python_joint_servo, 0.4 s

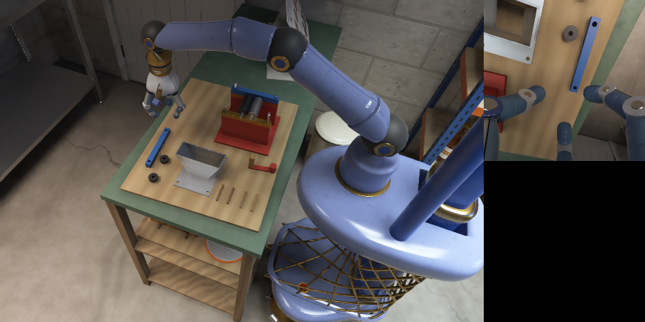R joints -8 50 -8 55 6 74 12, 663 41 173, 0 -1 -100, 98 -19 0, 49, tips 0 -32 146, 28 16 147, -28 16 146. Torso joints 530. Base. Camera 217 706 938, 17 -59 -79, -93 -35 6
arm.servo_j([-0.138, 0.881, -0.143, 0.968, 0.104, 1.296, 0.211])
arm.gripper.move(0.049)
arm.move_thumb(0.000, -0.032, 0.146)
arm.move_index(0.028, 0.016, 0.147)
arm.move_middle(-0.028, 0.016, 0.146)
torso.move(0.530)
base.move(0.000, 0.000, 0.000)

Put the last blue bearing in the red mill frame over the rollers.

arm.servo_j([-0.146, 1.129, -0.077, 0.714, 0.066, 1.297, -0.001])
arm.move_middle(-0.028, 0.016, 0.147)
